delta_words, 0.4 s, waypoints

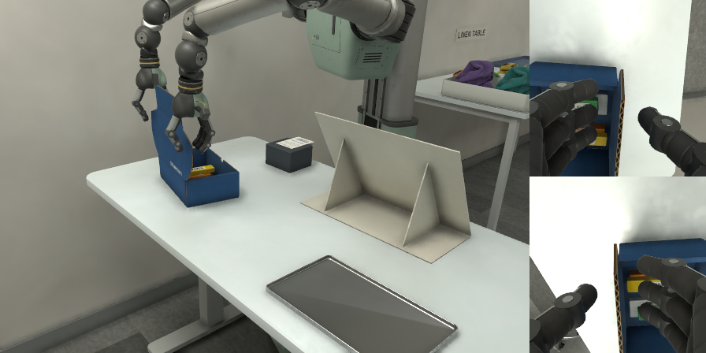R -339 414 1476, 3 99 -10, 88 2 48, 34, tips 0 -27 145, 23 25 146, 0 25 147, -23 25 147. L -188 414 1199, -7 99 9, -88 -2 -47, 34, tips 0 27 145, 23 -25 147, 0 -25 146, -23 -25 147. Base. Camera 1361, 1 38 92, 100 -2 0

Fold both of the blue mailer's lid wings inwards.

R down 2 tipleft 1 close 1t500500499i500500499m500500499r500500499 L down 2 tipnear 1 open 1t500500500m500500500r500499500 B499500500
